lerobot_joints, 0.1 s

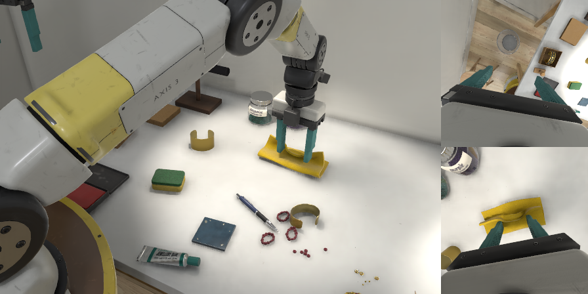R joints 17 62 10 64 -22 53 6, 744 -294 795, 3 -1 -100, -10 -99 0, 61. L joints 13 19 -8 101 -7 57 -8, 540 350 1023, 0 0 -100, 17 -99 0, 110. Camera -65 -533 1402, 71 39 -58, 48 -88 0
{"right_j1.pos": 17.0, "right_j2.pos": 61.5, "right_j3.pos": 9.6, "right_j4.pos": 64.2, "right_j5.pos": -21.9, "right_j6.pos": 52.8, "right_j7.pos": 6.3, "right_grip.pos": 55, "left_j1.pos": 13.3, "left_j2.pos": 18.9, "left_j3.pos": -8.0, "left_j4.pos": 100.9, "left_j5.pos": -6.9, "left_j6.pos": 57.3, "left_j7.pos": -7.6, "left_grip.pos": 100}

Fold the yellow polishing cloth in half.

{"right_j1.pos": 17.2, "right_j2.pos": 61.4, "right_j3.pos": 9.7, "right_j4.pos": 64.3, "right_j5.pos": -22.0, "right_j6.pos": 51.6, "right_j7.pos": 6.2, "right_grip.pos": 55, "left_j1.pos": 13.3, "left_j2.pos": 18.9, "left_j3.pos": -8.0, "left_j4.pos": 100.9, "left_j5.pos": -6.9, "left_j6.pos": 57.3, "left_j7.pos": -7.6, "left_grip.pos": 100}
